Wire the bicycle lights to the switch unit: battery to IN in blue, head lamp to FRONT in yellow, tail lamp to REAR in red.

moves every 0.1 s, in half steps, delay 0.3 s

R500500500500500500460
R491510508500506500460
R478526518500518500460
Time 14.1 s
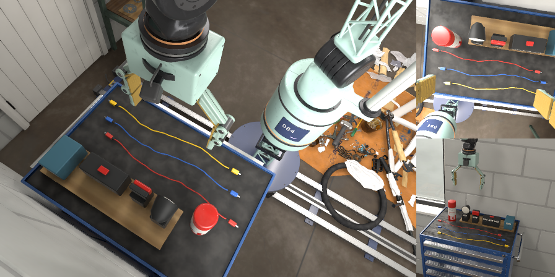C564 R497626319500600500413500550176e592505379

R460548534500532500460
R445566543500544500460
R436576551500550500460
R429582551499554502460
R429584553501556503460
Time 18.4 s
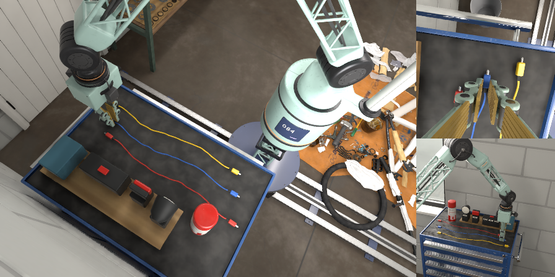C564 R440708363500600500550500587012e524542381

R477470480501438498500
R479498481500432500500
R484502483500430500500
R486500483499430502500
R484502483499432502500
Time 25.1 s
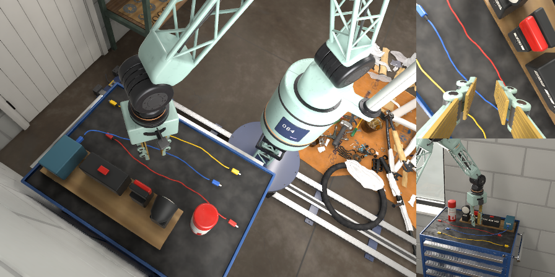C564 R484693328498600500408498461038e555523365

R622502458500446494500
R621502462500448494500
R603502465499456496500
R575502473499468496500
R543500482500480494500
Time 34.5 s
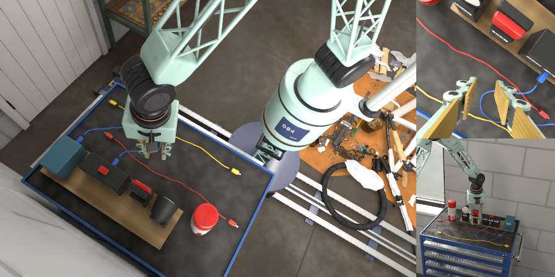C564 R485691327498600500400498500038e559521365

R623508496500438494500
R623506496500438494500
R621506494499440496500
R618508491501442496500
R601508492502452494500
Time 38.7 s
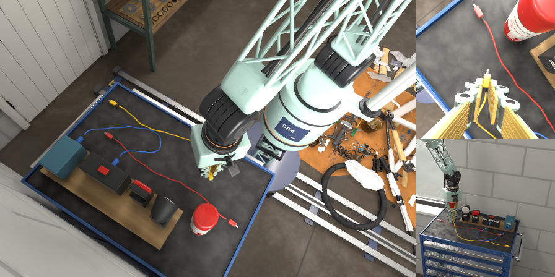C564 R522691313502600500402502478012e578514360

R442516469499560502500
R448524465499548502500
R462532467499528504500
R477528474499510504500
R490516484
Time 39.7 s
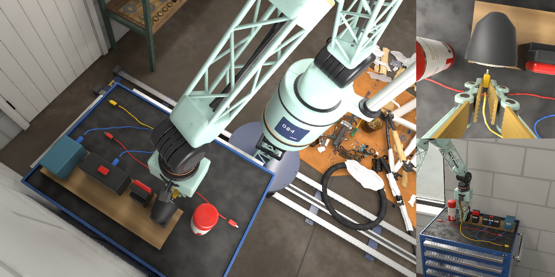C564 R501698301500600500414500550012e562525349

R496502492
R497504491
R497502491
R494500492
R494500492
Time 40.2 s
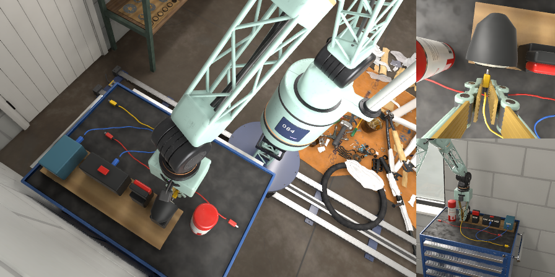C564 R501698300500600500413500550012e562525349

R493502489
R493500487
R492500487
R492500487
hold
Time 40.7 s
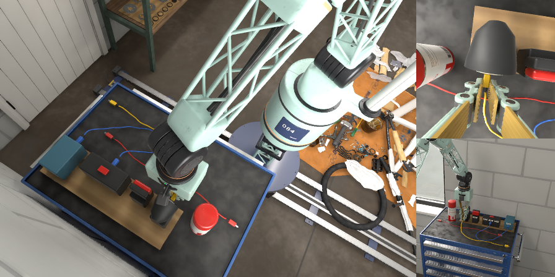C564 R500698299500600500413500550012e561526347

R496500492
hold
hold
R496500492
R494502492
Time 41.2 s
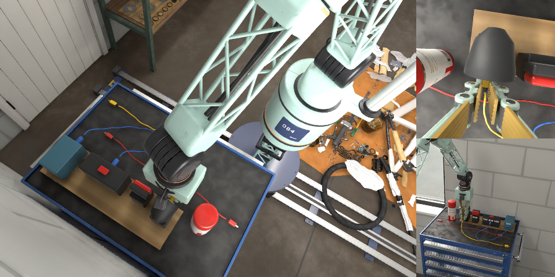C564 R499698297501600501413500550012e561527346

hold
hold
R499502497
R503500503
R505500506
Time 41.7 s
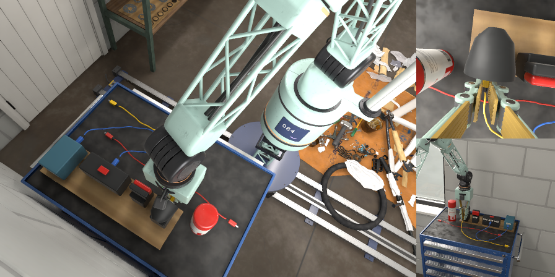C564 R499698297501600501413500550012e560527346

hold
hold
R499500496
R497500491
R497500489
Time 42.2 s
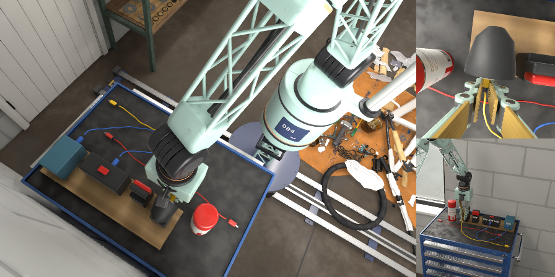C564 R499698297499600499414500550012e561526347

R497502491
hold
hold
R497502497
R500502500
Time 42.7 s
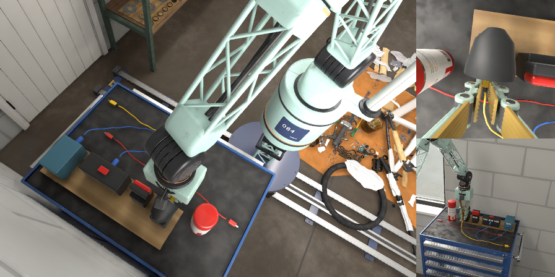C564 R499698297500600501414500550012e561527346

R499502502
hold
hold
R502502501501500498526
hold
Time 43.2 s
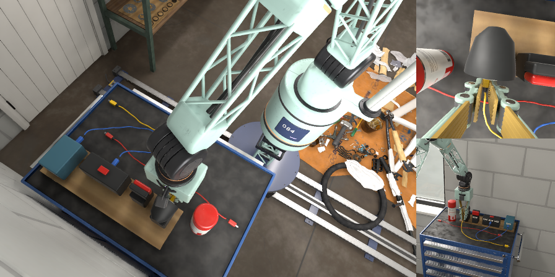C564 R499698297500600499413500550012e561526347

R502502501500500500500
hold
hold
hold
R500488506
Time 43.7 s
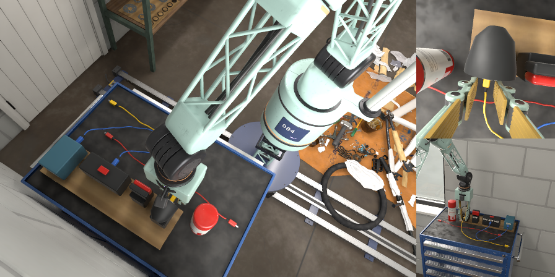C564 R499698297500600500414500550038e561527347

R504466520500502500500
R496458547500514500500
R473468580500532500500
R448488601501548498500
R434498609501556498500
R425502606503560499500
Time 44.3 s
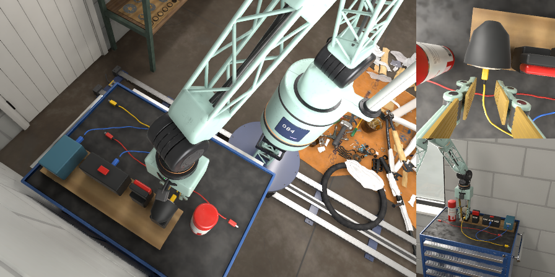C564 R499693301500600500415500553038e564523351

R419502605502560501500
R415502605504560501500
R414502609504558501500
R416504608504558501500
R419504607504560501500
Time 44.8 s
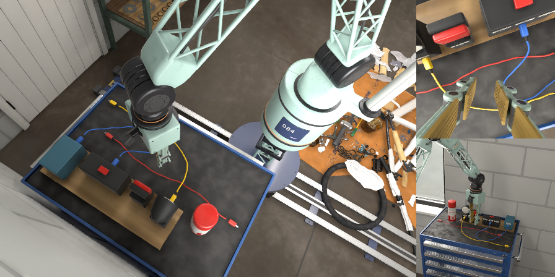C564 R482691328501600498450502586038e556522366

R419504605506560502500
R417506606505560504500
R419506605505558504500
R425504605503556503500
R434504590503548503500
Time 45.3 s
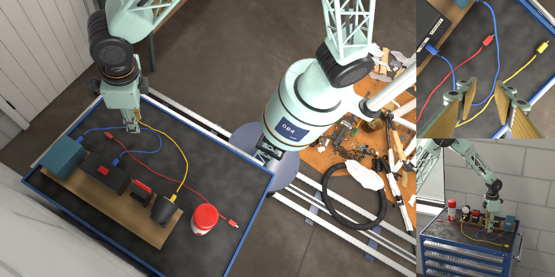C564 R461692355502600498501502600038e543527380

R448504567503536503500
R465504537503522503500
hold
R497500503
R500502500504500501500
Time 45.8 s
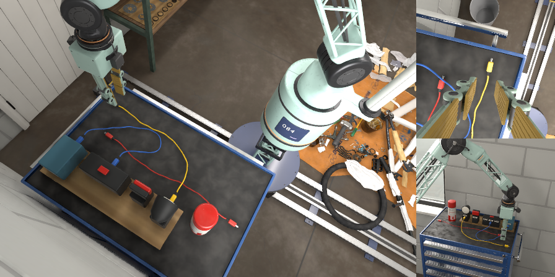C564 R443693379501600498544501590038e533533392

hold
hold
R498522499499500502486
R496544501
R496564501
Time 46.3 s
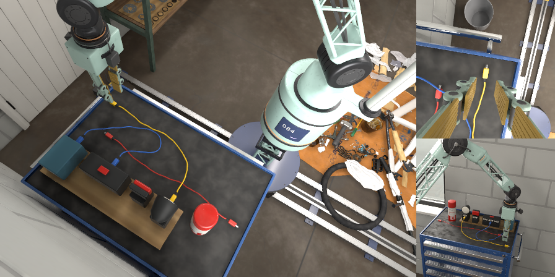C564 R441693381501600500548500588038e532534392

R496564501502500501500
R498554499
R497538497
R501516498
hold
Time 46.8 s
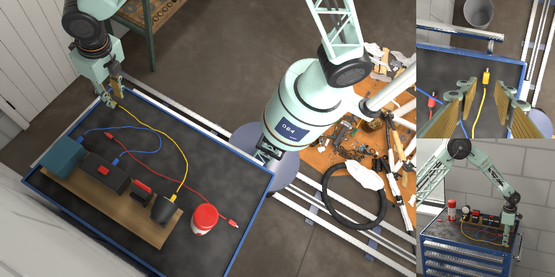C564 R441704381501600500548500588033e526539392

R500500500
R500498500500500500476
R500500500
hold
hold
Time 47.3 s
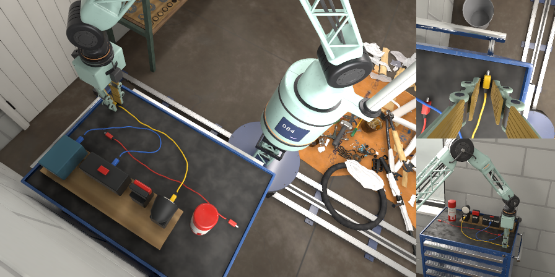C564 R440709381500600500548500588024e523541391

hold
hold
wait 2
R499478496
R499452489500498500500
R503420476500488500500
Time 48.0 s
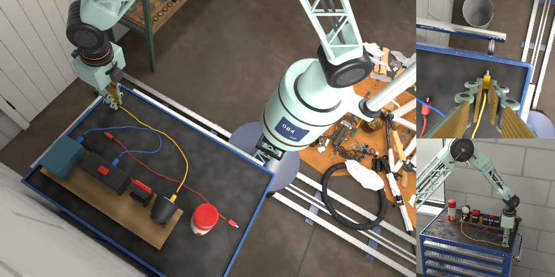C564 R440709381500600500548500588012e523541391

R506410460500472500500
R510432447501454498500
R510468442501440498500
R509498438499432497500
R511502437499428497500
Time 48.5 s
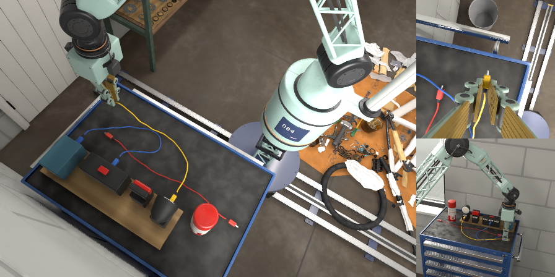C564 R441695376499600500539500592012e531535389

R511502437498428499500
R511500438498430499500
R510498440498432499500
R510498440498432499500
R510500440498430499500
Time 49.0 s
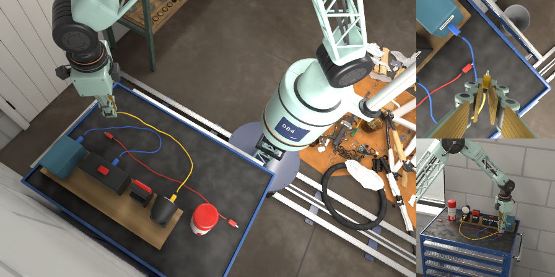C564 R444691360500600501480499598012e534534381

R510502440498432499500
R505514439498442499500
R498524441498454499500
R490532451498474499500
R487528467
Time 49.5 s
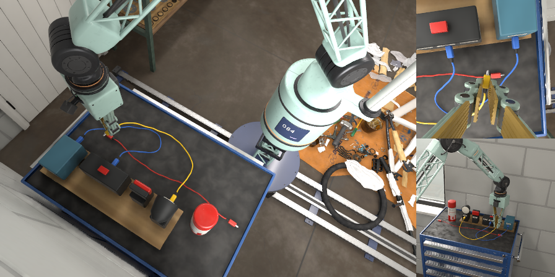C564 R446691345500600501426500568012e535534373

R491520482
hold
hold
hold
hold
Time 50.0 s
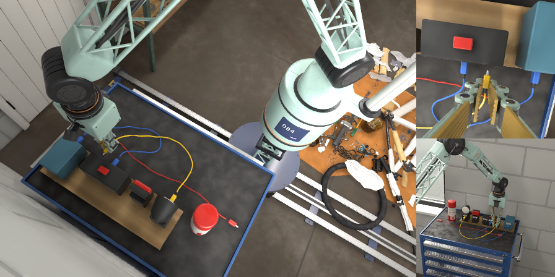C564 R445698334501600501414501551012e531540366

R499502496500498500500
R499502491
R497504489
R495502490
R494502492
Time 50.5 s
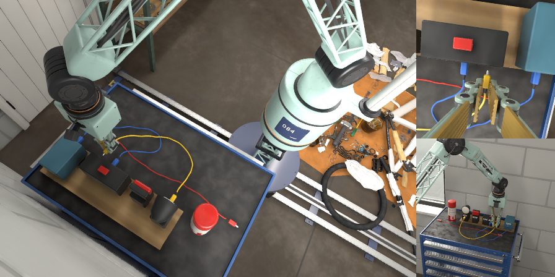C564 R445698334500600500414500551012e531540366

R494500492
R494500492
R497500489
R495500490
R493502487
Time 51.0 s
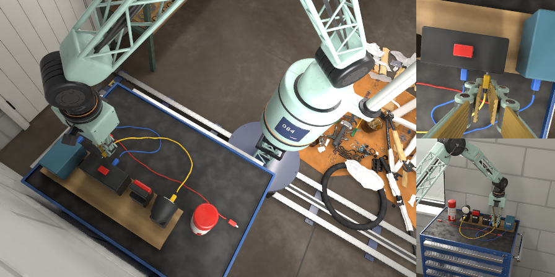C564 R443698331500600500414500550012e530541365

R492502487
R490504486
R491504489
hold
hold
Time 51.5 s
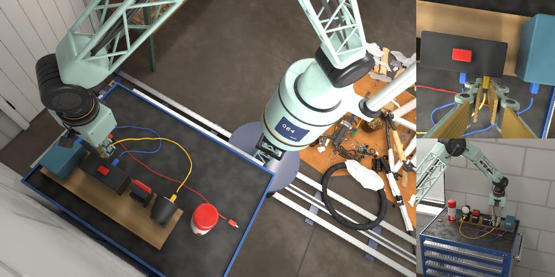C564 R442698330501600500413500550012e529542364

R497502497
R499502502
R501502503
hold
hold
R502500501500500500526
